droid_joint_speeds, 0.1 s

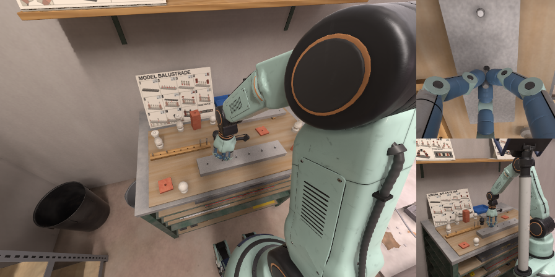R joints -5 14 121 -1 37 -140, 390 35 77, 0 0 -100, -83 56 0, 3, tips 0 -10 146, 8 4 147, -8 5 146. Torso joints 280. Base. Head -14 50. Camera 47 191 646, 62 -16 -77, -24 -97 0

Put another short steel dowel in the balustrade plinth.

[0.01, 0.04, 0.00, 0.00, -0.04, -0.01, 1.00, 0.000, 0.000, 0.000, 0.000, 0.000, 0.000, 0.000, 0.000, 0.000, 0.000, 0.000, 0.000, 0.00, 0.00, 0.00]
